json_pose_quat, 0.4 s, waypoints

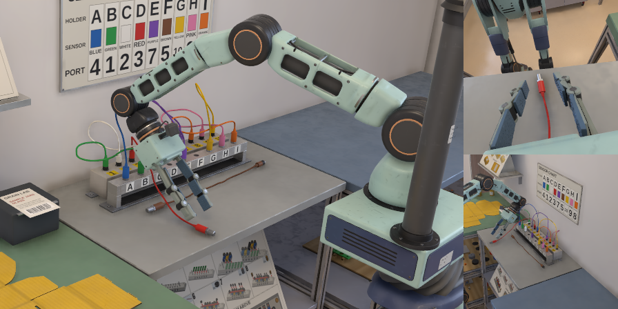R 435 164 63, -70 -12 -70, -17 99 1, 54. Base. Camera -614 1305 855, 59 -70 -39, -74 -67 9
{"arm": {"position": [0.435, 0.164, 0.063], "rotation": [0.386, 0.080, -0.919, 0.030], "gripper": 0.054}, "base": [0.000, 0.000, 0.000]}

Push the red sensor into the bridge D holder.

{"arm": {"position": [0.430, 0.158, 0.036], "rotation": [0.380, 0.072, -0.922, 0.025], "gripper": 0.025}}
